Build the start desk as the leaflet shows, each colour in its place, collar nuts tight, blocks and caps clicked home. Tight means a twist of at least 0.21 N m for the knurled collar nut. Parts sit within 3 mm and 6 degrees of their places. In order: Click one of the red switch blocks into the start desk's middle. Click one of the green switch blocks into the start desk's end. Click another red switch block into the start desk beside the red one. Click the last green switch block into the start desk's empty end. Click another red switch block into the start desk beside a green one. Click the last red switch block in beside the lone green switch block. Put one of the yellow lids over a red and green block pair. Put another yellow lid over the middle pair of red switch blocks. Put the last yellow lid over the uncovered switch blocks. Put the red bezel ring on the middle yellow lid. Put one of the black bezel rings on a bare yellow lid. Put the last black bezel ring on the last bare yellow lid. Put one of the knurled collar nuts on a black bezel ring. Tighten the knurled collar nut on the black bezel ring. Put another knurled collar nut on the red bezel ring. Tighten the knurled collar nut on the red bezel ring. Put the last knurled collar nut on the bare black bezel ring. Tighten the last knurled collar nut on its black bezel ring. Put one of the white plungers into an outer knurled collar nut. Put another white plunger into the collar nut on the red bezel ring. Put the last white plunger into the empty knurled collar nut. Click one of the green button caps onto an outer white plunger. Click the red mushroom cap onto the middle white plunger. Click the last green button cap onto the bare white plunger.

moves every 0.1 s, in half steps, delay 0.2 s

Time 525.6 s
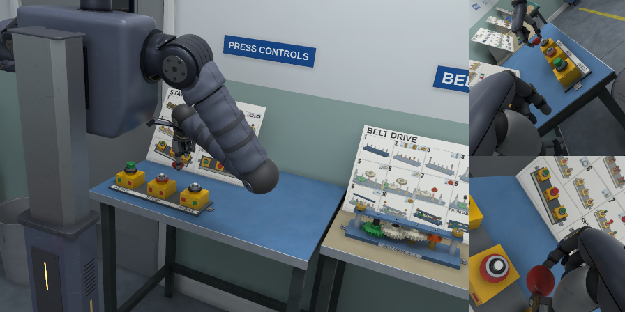C522 R465641579501600502493498600021t515522624i516571625m506545562r490542556l478542551e524612500 L369629632523596486417526549019t515477625i515430625m506457574r490459566l478461559e306567588

R477514501
R487514500e497502501
R494514499
R497510501
hold
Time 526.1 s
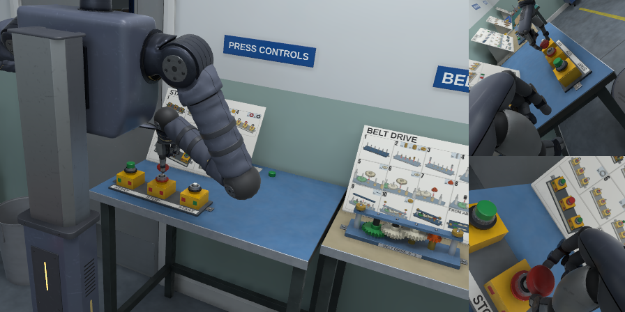C522 R455645580501600502493498600021t515522624i516571625m506545562r490542556l478542551e516617504 L369629632523596486417526549019t515477625i515430625m506457574r490459566l478461559e306567588

hold
hold
R501502498501500503500
hold
R501504498499500502500
R500506500t503517496r499501500
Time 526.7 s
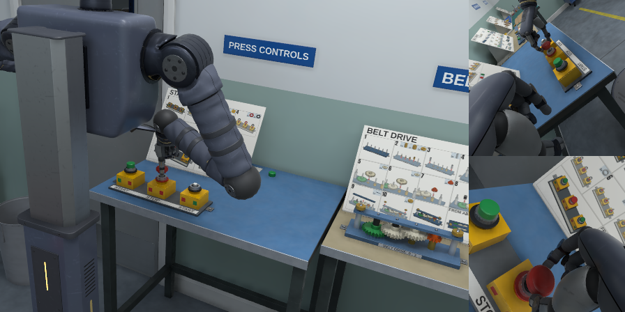C522 R454646580500600502493498600021t515522624i516571625m506545562r490542556l478542551e516617503 L369629632523596486417526549019t515477625i515430625m506457574r490459566l478461559e306567588

R500506500
R500506500
R500506500
R500506500
R500504500
